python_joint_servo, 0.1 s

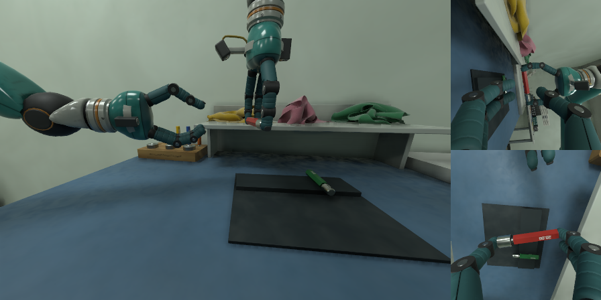R joints 121 22 -72 71 -81 95 -130, 485 99 1002, 0 1 -100, 90 43 0, 95, tips 0 -52 147, 12 56 147, -12 64 147. L joints 44 106 -58 129 -114 -35 -2, 451 218 1003, 61 -79 -3, -16 -15 98, 34, tips 0 26 145, 12 -25 146, -12 -25 146. Torso joints 429. Base. Head 24 14. Camera 188 38 1014, 89 40 -25, 41 -91 0
right.servo_j([2.108, 0.382, -1.263, 1.232, -1.407, 1.661, -2.267])
right.gripper.move(0.095)
right.move_thumb(0.000, -0.052, 0.147)
right.move_index(0.012, 0.056, 0.147)
right.move_middle(-0.012, 0.064, 0.147)
left.servo_j([0.776, 1.844, -1.004, 2.259, -1.986, -0.606, -0.035])
left.gripper.move(0.034)
left.move_thumb(0.000, 0.026, 0.145)
left.move_index(0.012, -0.025, 0.146)
left.move_middle(-0.012, -0.025, 0.146)
torso.move(0.429)
base.move(0.000, 0.000, 0.000)
head.move(0.420, 0.248)

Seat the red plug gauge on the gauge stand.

right.servo_j([2.102, 0.378, -1.263, 1.223, -1.405, 1.662, -2.291])
right.gripper.move(0.080)
right.move_thumb(0.000, -0.044, 0.148)
right.move_index(0.012, 0.047, 0.148)
left.servo_j([0.875, 1.742, -1.077, 2.251, -1.996, -0.548, 0.054])
torso.move(0.433)
